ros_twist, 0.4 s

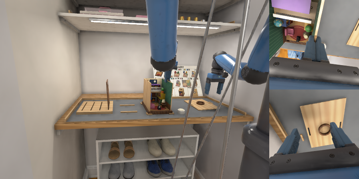R 521 -321 120, 8 0 -100, 0 100 0, 76. L 555 -16 192, 9 0 -100, -2 -100 0, 4. Base. Camera -286 322 328, 96 -15 -22, -15 -99 2

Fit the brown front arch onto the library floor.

right_twist: {linear: {x: 0.000, y: 0.000, z: 0.000}, angular: {x: 0.00, y: 0.00, z: 0.00}}
right_gripper: {position: 0.075}
left_twist: {linear: {x: 0.000, y: 0.000, z: 0.000}, angular: {x: 0.00, y: 0.00, z: 0.00}}
left_gripper: {position: 0.017}
cmd_vel: {linear: {x: 0.000, y: 0.000}, angular: {z: 0.000}}
